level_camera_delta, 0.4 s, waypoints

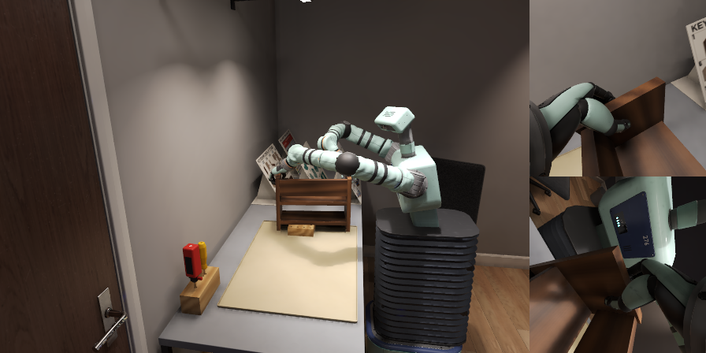R 369 580 1691, -5 90 -42, 99 0 -12, 15, tips 13 25 105, 18 53 106, 4 54 106. L 45 581 1724, 5 91 42, 99 -1 -11, 16, tips 13 -26 105, 18 -55 106, 4 -55 105. Base. Camera 821, -1 31 95, 100 4 0

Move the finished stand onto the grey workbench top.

R500500500500500500485t503526488i499478491m500487495 L500500500500500500484t503477491i499519493m500509497 B500500500
